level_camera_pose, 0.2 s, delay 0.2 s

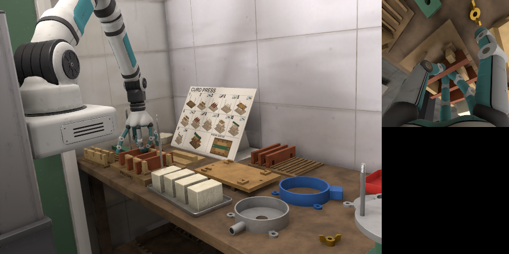R -221 348 1297, 0 100 -6, 61 -5 -79, 7, tips 0 -13 145, 89 -29 145, 7 9 146, -6 9 146, -89 -29 145. Base. Camera 423, -2 21 98, 100 9 0
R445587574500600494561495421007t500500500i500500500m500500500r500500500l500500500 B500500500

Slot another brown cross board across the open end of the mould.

R445589574500600494561495421000t500502499m499498499r501499499
